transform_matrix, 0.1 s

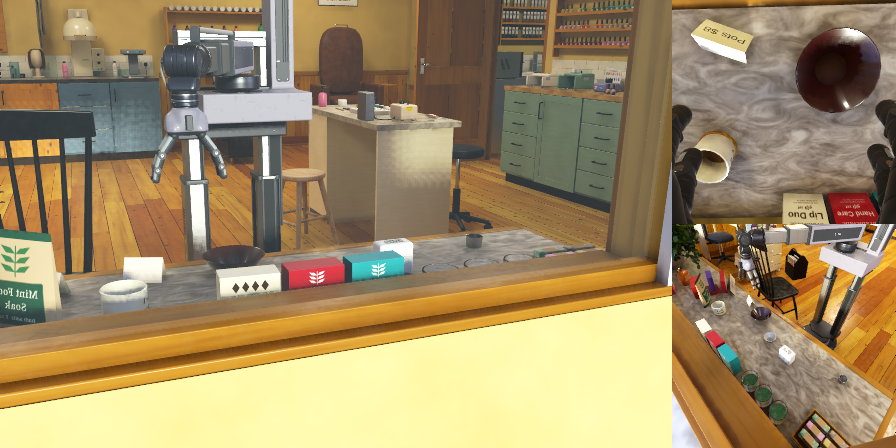R 696 -263 258, 0 0 -100, 0 100 0, 126, tips 18 -74 147, 18 74 147, -18 74 147, -18 -74 147. Camera 2178 -479 537, -90 35 -26, 36 93 0
matrix: -1.000 0.000 0.000 0.696 0.000 1.000 0.000 -0.263 0.000 0.000 -1.000 0.258; gripper: 0.126; thumb: 0.018 -0.074 0.147; index: 0.018 0.074 0.147; middle: -0.018 0.074 0.147; ring: -0.018 -0.074 0.147

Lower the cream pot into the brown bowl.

matrix: -1.000 0.000 0.000 0.696 0.000 1.000 0.000 -0.263 0.000 0.000 -1.000 0.229
